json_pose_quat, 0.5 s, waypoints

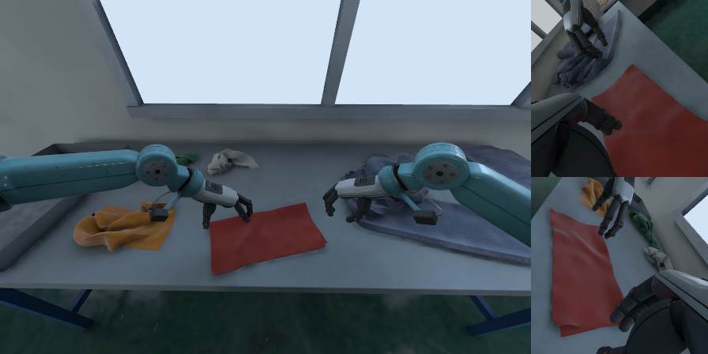R 489 -197 94, 2 3 -100, 50 86 4, 31, tips 15 24 124, 21 70 126, 4 70 125. L 486 101 71, 0 -1 -100, -24 97 -1, 96, tips 15 9 124, 21 -100 126, 4 -104 125. Base. Head 0 40. Camera 198 0 467, 77 0 -64, 0 -100 0
{"right": {"position": [0.489, -0.197, 0.094], "rotation": [0.005, 0.261, 0.965, 0.018], "gripper": 0.031, "thumb": [0.015, 0.024, 0.124], "index": [0.021, 0.070, 0.126], "middle": [0.004, 0.070, 0.125]}, "left": {"position": [0.486, 0.101, 0.071], "rotation": [0.000, 0.122, -0.993, 0.004], "gripper": 0.096, "thumb": [0.015, 0.009, 0.124], "index": [0.021, -0.100, 0.126], "middle": [0.004, -0.104, 0.125]}, "base": [0.000, 0.000, 0.000], "head": [0.000, 0.699]}

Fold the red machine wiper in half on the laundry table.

{"left": {"position": [0.496, 0.000, 0.038], "rotation": [0.002, 0.132, -0.991, 0.006], "thumb": [0.015, 0.013, 0.123], "index": [0.021, -0.106, 0.124], "middle": [0.004, -0.106, 0.125]}}
